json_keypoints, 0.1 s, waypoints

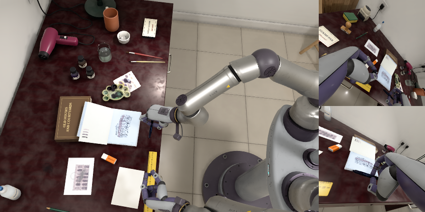R 656 17 55, 20 5 -98, 96 -21 19, 0, tips 16 40 114, 24 58 113, 5 32 79, -11 28 70. L 605 252 171, 43 -85 -30, -71 -53 47, 0, tips 17 -39 137, 23 -62 138, 5 -33 85, -11 -29 74. Camera 587 462 1121, 5 -45 -89, -97 -23 7
{"right": {"points": [632.5, 11.3, 172.2, 646.9, 19.1, 52.9, 666.1, 14.8, 56.6], "thumb": [16.5, 40.1, 114.0], "index": [23.7, 58.1, 113.2], "middle": [5.5, 31.7, 78.6], "ring": [-11.0, 27.9, 70.2]}, "left": {"points": [553.0, 353.9, 207.1, 597.6, 246.6, 175.4, 611.8, 257.1, 166.0], "thumb": [16.6, -39.4, 137.4], "index": [23.3, -61.6, 137.8], "middle": [5.5, -33.1, 84.7], "ring": [-11.0, -28.6, 73.9]}}

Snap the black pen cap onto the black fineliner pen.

{"right": {"points": [615.8, -14.0, 179.2, 644.0, 5.6, 63.8, 662.5, 0.5, 69.2], "thumb": [18.1, 52.2, 104.6], "index": [22.7, 48.1, 107.1], "middle": [5.5, 31.6, 79.2], "ring": [-11.0, 27.9, 70.8]}, "left": {"points": [553.5, 353.1, 206.8, 598.1, 245.9, 175.0, 612.3, 256.4, 165.6], "thumb": [17.6, -45.8, 135.8], "index": [23.4, -55.9, 135.9], "middle": [5.5, -32.9, 84.8], "ring": [-11.0, -28.7, 73.4]}}
